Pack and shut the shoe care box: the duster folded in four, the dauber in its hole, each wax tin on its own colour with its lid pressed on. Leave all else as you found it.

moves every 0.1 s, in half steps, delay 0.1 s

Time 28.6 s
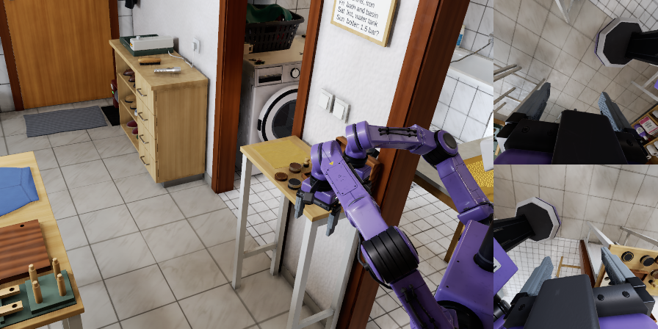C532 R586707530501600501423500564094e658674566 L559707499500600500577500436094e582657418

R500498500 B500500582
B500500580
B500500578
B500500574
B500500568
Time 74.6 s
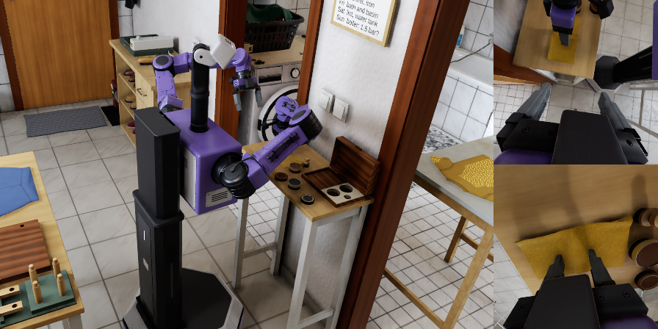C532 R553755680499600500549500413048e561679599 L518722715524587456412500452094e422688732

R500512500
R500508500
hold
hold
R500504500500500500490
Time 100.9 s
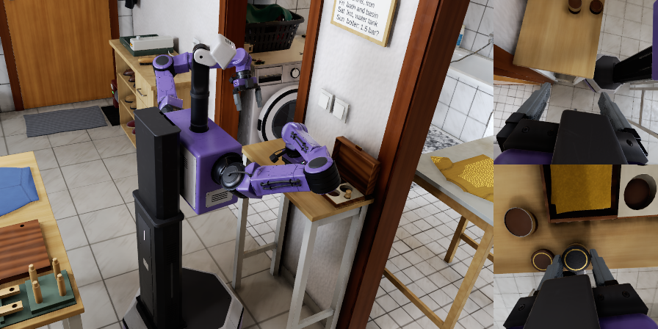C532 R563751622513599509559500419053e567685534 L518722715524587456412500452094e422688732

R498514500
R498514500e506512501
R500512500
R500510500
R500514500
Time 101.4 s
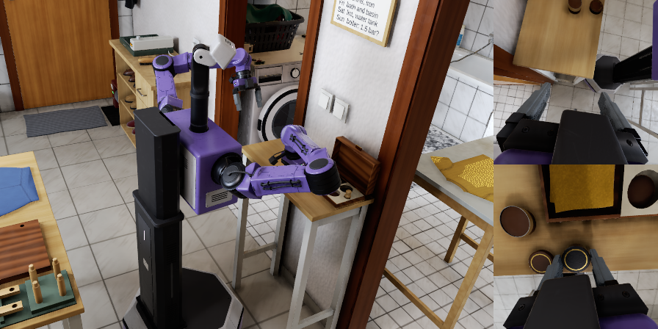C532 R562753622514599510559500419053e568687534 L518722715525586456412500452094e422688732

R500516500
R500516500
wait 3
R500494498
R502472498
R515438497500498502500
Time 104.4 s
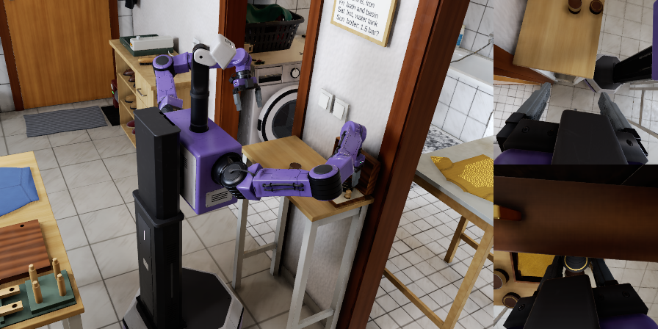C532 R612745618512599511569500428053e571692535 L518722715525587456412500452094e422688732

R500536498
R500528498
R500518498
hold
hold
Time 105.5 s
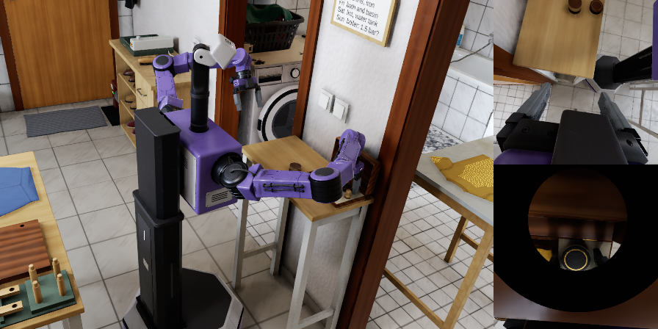C532 R613752618512599511569500428064e571695535 L518722715524587456412500452094e422688732

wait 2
R500478498
R498456500
R476432505500504500500e492480498
R448422516500506500500
R415434527500510500500
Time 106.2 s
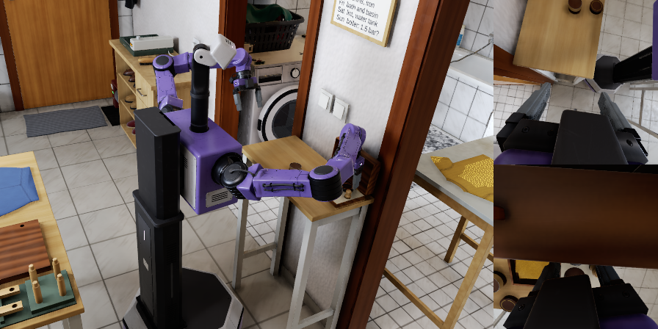C532 R611745618512599511568500427064e571693535 L518722715524587456412500452094e422688732

R390456536500512500506
R377478542500516500500
R371490542500516500500e490462518
R368496544500516500500e492462527
R366498544500516502500e493458535
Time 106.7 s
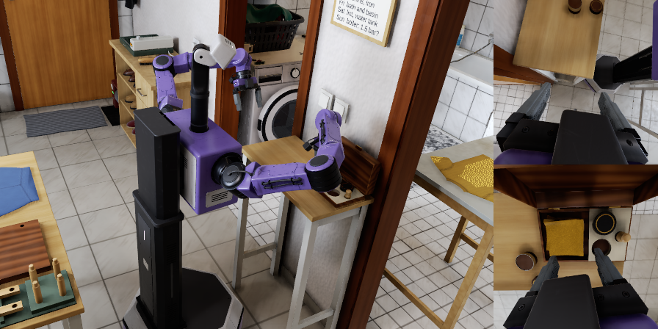C532 R586737627514598510560500420070e568684537 L518722715524587456412500452094e422688732

R364504543502516502500e491454543
R365510539502516502500e487448550
R367520538502516502500e486450558
R378530534500514500500e486454565
R411544526500510500500
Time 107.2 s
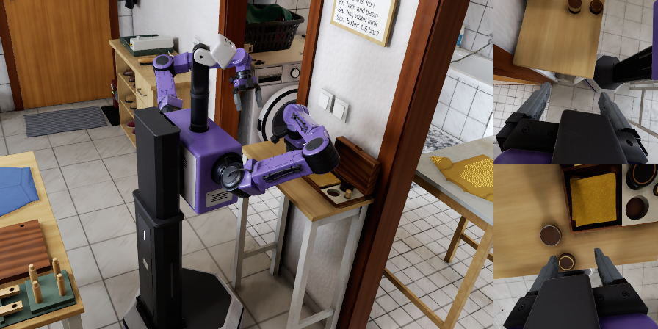C532 R561739634515599509551500414070e566675545 L518722715524587456412500452094e422688732

R445550517
R476540507502502502500
hold
hold
hold
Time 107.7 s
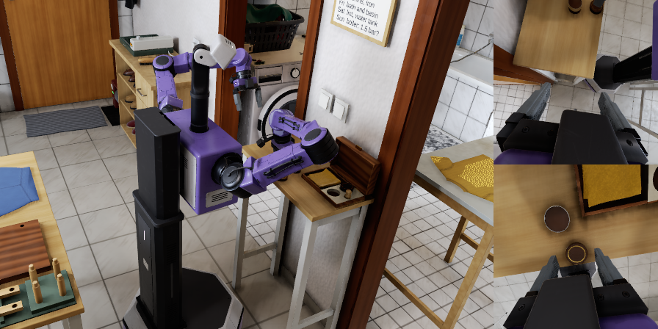C532 R552746637515599508548500412070e566672553 L518722715524587456412500452094e422688732

hold
hold
R500502500
hold
hold
R500500500
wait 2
R496512497
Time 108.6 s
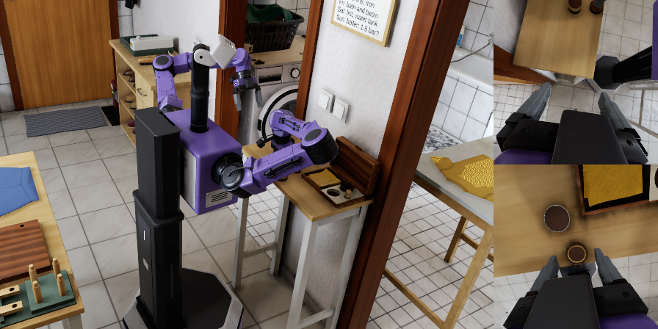C532 R552746637515599509548500412070e566672553 L518722715525586456412500452094e422688732

R493528496
R491542496
R490548498498502502500e515514517
R494546499
R496538499
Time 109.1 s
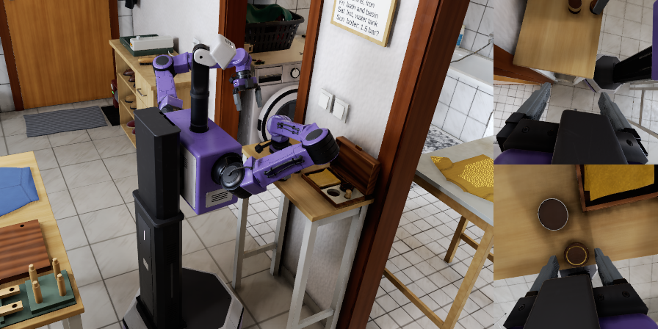C532 R551754637514599507548500412070e568674556 L518722715525587456412500452094e422688732

R498524498
hold
hold
R500500500
hold
R500500500500500500460
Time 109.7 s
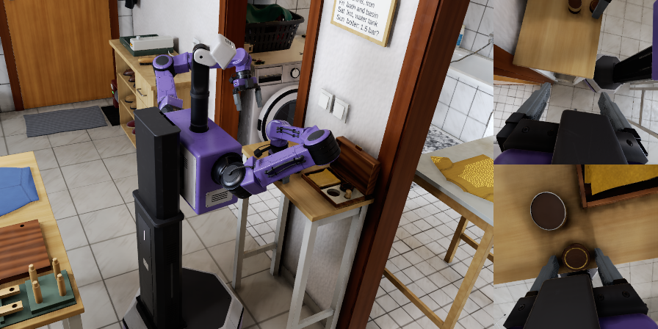C532 R550757636514599507548500412070e568675557 L518722715524587456412500452094e422688732

R500500500500500500460
R500500500500500500460
R500500500500500500490
R500500500500500500490
R500500500500500500490
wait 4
R500480498
R502458498
R507428506e484480480
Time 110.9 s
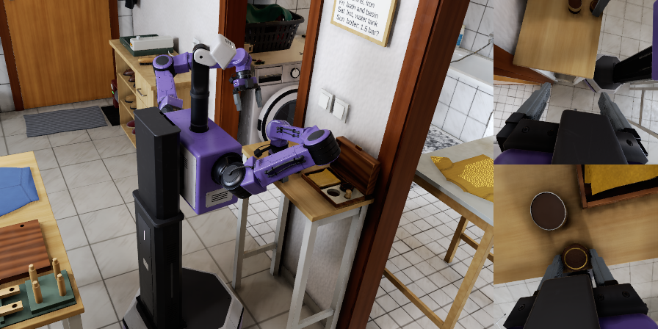C532 R550756636514599507548500412053e568675556 L518722715524587456412500452094e422688732

R515412517500504500500e480476490
R535422538500510500500e485478513
R555446560500514500500e493484542
R570484574500518500500e505498564
R572518576500518498500e512510572
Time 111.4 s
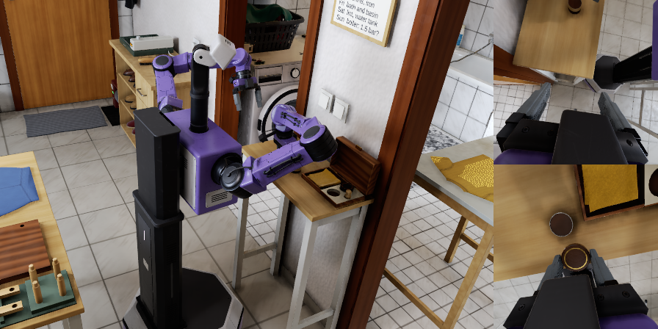C532 R555742641514599507544500410053e565671557 L518722715525587456412500452094e422688732

R556540557
R534546534502508498500
R514534513
hold
hold
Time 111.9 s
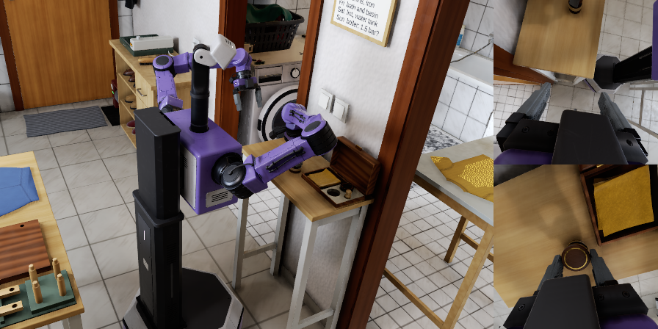C532 R566747652515599506536500407053e567673567 L518722716524587456412500452094e422688732

hold
hold
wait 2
R501506496
R501510494
R501512494
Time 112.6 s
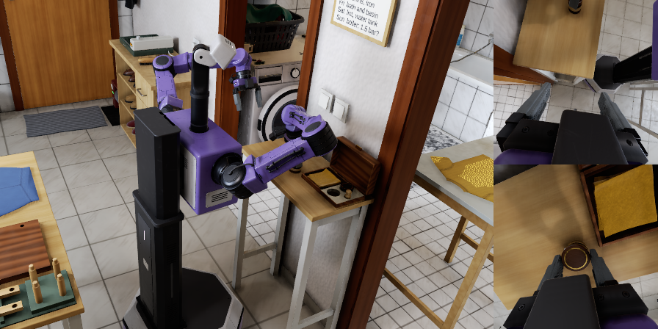C532 R566748652515599506536500407053e567673567 L518722715524586456412500452094e422688732

R501512496
R502512498
R502512498
R500514498
R498514500
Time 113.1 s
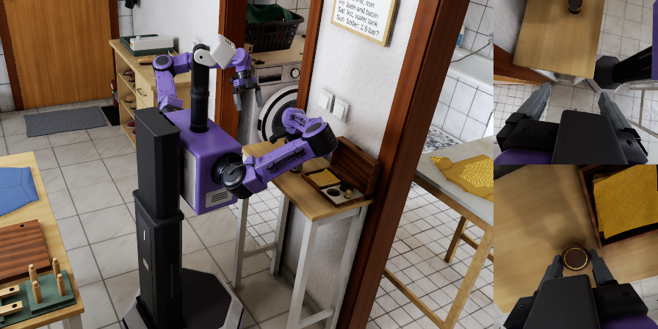C532 R566751651515599506536500407053e568674567 L518722715524586456412500452094e422688732

R500516500
R500518500
R502514500
R502512500
hold
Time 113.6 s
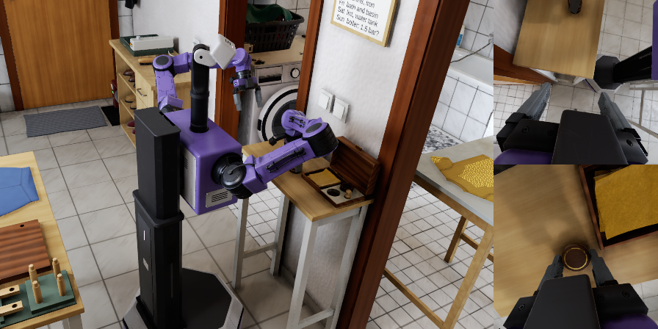C532 R566753651516599506536500407053e568674568 L518722715525586456412500452094e422688732

R502514500
R502512500e508510502
hold
hold
hold
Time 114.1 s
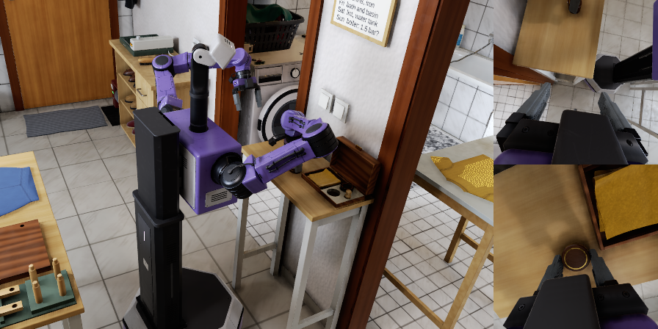C532 R566753651516598506536500407053e569675568 L518722715525587456412501452094e422688732

hold
R500490500
R500464498
R509430488e485480472
R520408474500502500500e483478456
R541420443500504500500e490492429
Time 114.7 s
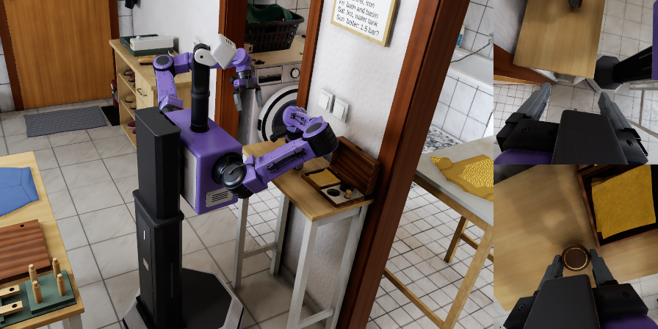C532 R567747650515599506536500407053e568673566 L518722716524586456412500452094e422688732

R563446415498508500500e497508407
R579474396498510500500e500524394
R585490387498510500500e498536391
R585496387498510500500e495544395
R585500387498510500500e492550400
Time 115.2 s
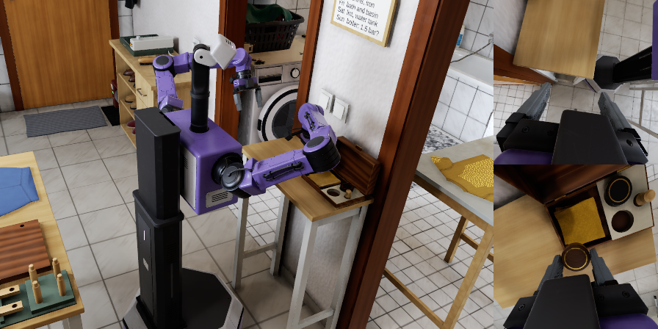C532 R580738632516599506531501405053e567675548 L518722715524586456412500452094e422688732

R584502391498510500500e490552410
R583506397498510500500
R566512418
R547520442498506500500
R525518468
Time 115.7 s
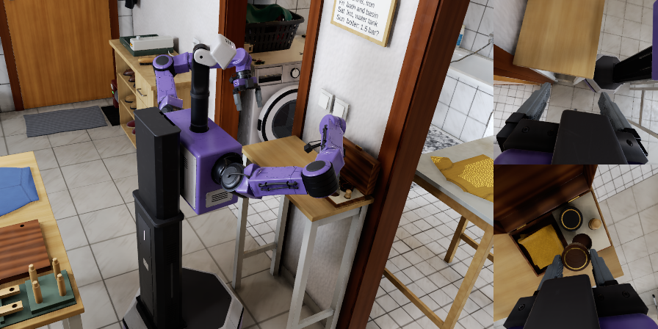C532 R596739612516599504525500403053e565686529 L518722715524587456412500452094e422688732

hold
R503502496500500500500
R500500498
hold
hold
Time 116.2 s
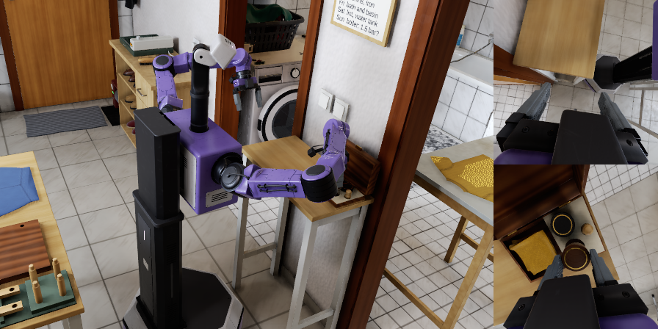C532 R598741609516599504524500403053e564688527 L518722715524586456412500452094e422688732

hold
R501512504
R503526507
R503540507
R501544504
R500538502
